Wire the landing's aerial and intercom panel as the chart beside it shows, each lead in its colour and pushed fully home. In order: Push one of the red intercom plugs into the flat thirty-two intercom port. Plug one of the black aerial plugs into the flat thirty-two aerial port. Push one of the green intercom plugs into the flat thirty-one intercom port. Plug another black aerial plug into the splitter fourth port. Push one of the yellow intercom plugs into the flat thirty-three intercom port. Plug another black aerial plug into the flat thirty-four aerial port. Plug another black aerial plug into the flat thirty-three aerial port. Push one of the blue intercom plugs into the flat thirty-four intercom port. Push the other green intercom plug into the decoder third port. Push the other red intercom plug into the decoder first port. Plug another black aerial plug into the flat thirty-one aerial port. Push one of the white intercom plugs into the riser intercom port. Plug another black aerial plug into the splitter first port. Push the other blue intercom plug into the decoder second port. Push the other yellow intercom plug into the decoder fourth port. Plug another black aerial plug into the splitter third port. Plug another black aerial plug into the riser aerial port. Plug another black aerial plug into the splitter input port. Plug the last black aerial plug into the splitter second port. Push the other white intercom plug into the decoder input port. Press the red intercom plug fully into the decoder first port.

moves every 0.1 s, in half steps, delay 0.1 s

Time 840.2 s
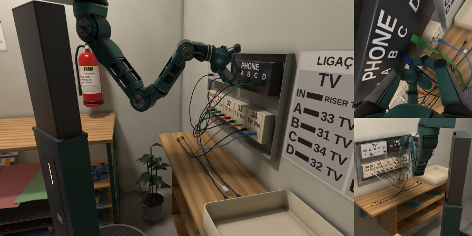C517 R561527450569572500428568485015t500529604i509505647m492504646e467546462

R526504508t500501502
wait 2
R518502504
R511500502
R506498501
R502496499
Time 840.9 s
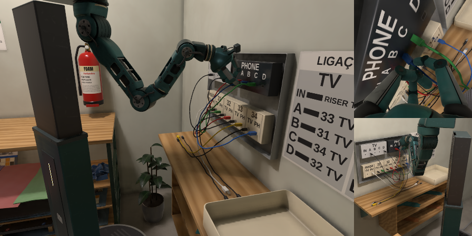C517 R561527450569572500428568485016t500530606i509505647m492504646e467547461

hold
R502498499
hold
hold
Rt500500501i509505499m491505499
hold
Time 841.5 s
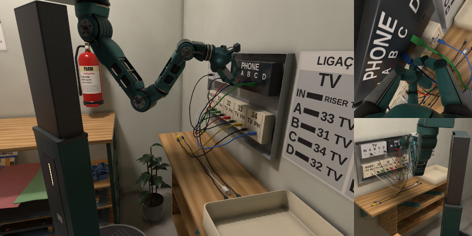C517 R561527449569572500429568485016t500530606i509505647m492504647e467547461

Ri509505499m491505499
R498500501i509505502m491505502
Rt500499499i502501505m497502505
Rt500499498i497498503m502499503
Ri495497503m504498503
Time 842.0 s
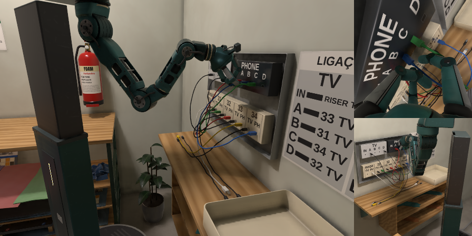C517 R561527449569572500429569486032t500529606i519511649m482510648e467547461

Ri497498502m502499503
hold
Rt500501501
Rt500501502i500500501
hold
R494500499
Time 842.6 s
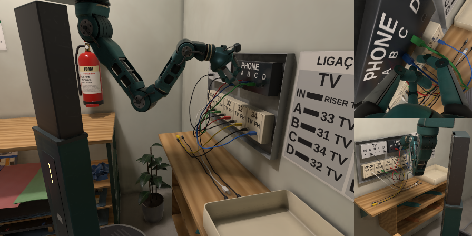C517 R561527449569572500429569485027t500530606i516509652m484509652e467547461

R474496495499502496500
R446494488500502490500
R418496487499500486500
R399500496499496486500
R402514529508488487500
